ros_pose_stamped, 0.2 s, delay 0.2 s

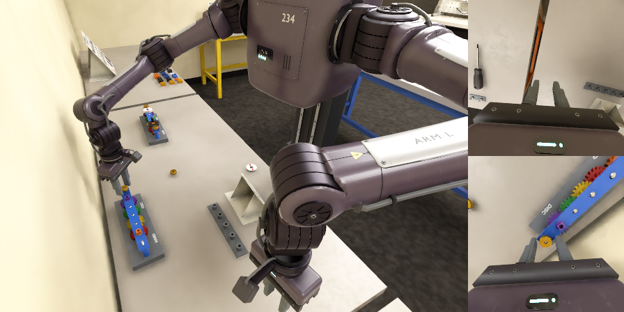R 534 -256 88, 0 1 -100, 76 65 0, 38. L 430 343 211, 0 0 -100, 0 -100 0, 28. Base. Camera 630 475 699, -49 -63 -60, -79 61 0
right_pose: {position: {x: 0.5344, y: -0.2555, z: 0.0884}, orientation: {x: -0.416, y: -0.910, z: -0.003, w: 0.001}}
right_gripper: {position: 0.0377}
left_pose: {position: {x: 0.4297, y: 0.3433, z: 0.2110}, orientation: {x: 1.000, y: -0.001, z: 0.002, w: 0.001}}
left_gripper: {position: 0.0278}
base: {forward: 0.0000, left: 0.0000, turn_left: 0.000}

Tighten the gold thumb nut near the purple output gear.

right_pose: {position: {x: 0.5344, y: -0.2551, z: 0.0880}, orientation: {x: -0.416, y: -0.910, z: -0.002, w: -0.001}}
right_gripper: {position: 0.0283}
left_pose: {position: {x: 0.4298, y: 0.3432, z: 0.2109}, orientation: {x: 1.000, y: -0.001, z: 0.002, w: 0.000}}
base: {forward: 0.0000, left: -0.0001, turn_left: 0.000}
